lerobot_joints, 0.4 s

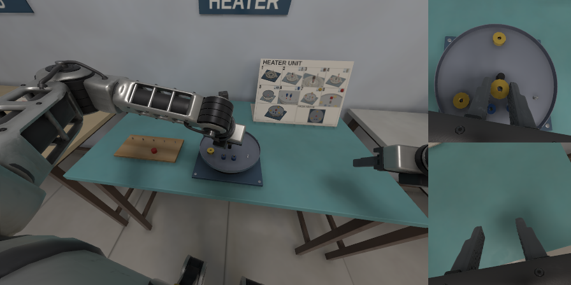R joints 57 77 -55 128 -119 72 47, 450 -299 955, 57 4 -82, 6 -100 0, 45. L joints 90 34 -97 120 -129 80 87, 469 82 926, 58 -4 -81, -7 -100 0, 24. Torso joints 376. Base. Head 17 44. Camera 119 24 1253, 69 21 -70, 29 -96 0
{"right_j1.pos": 57.5, "right_j2.pos": 76.9, "right_j3.pos": -55.3, "right_j4.pos": 127.7, "right_j5.pos": -118.9, "right_j6.pos": 71.9, "right_j7.pos": 47.4, "right_grip.pos": 41, "left_j1.pos": 90.2, "left_j2.pos": 34.3, "left_j3.pos": -97.1, "left_j4.pos": 119.9, "left_j5.pos": -129.1, "left_j6.pos": 80.4, "left_j7.pos": 87.0, "left_grip.pos": 22, "t1.pos": 376.4, "forward.pos": 0.0, "left.pos": 0.0, "turn_left.pos": 0.0, "pan.pos": 16.8, "tilt.pos": 44.1}

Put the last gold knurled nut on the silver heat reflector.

{"right_j1.pos": 57.5, "right_j2.pos": 76.8, "right_j3.pos": -55.3, "right_j4.pos": 127.7, "right_j5.pos": -118.8, "right_j6.pos": 72.0, "right_j7.pos": 47.4, "right_grip.pos": 42, "left_j1.pos": 87.1, "left_j2.pos": 24.1, "left_j3.pos": -97.2, "left_j4.pos": 113.5, "left_j5.pos": -131.0, "left_j6.pos": 75.9, "left_j7.pos": 81.7, "left_grip.pos": 0, "t1.pos": 376.4, "forward.pos": 0.1, "left.pos": 0.0, "turn_left.pos": 0.0, "pan.pos": 16.7, "tilt.pos": 44.1}
